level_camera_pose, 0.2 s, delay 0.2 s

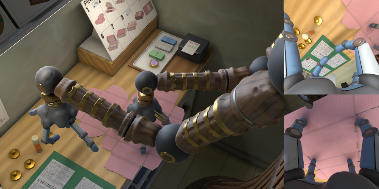R 46 1165 797, 0 100 0, -100 0 0, 195, tips 0 -109 179, 110 1 179, 0 109 179, -109 0 179. L -250 1032 678, 0 100 0, 52 0 85, 40, tips 0 30 163, 144 0 160, 0 -30 163, -146 0 157. Base. Camera 1983, 3 77 64, 100 -4 0
R512791449500600500400500500195t500500500i500500500m500500500r500500500 L437758419500600500552500585040t500500500i500500500m500500500r500500500 B500500500

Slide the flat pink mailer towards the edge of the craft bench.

R514793448500600500400500506195i498498501m501497501r501499501 Li503500497r501500500
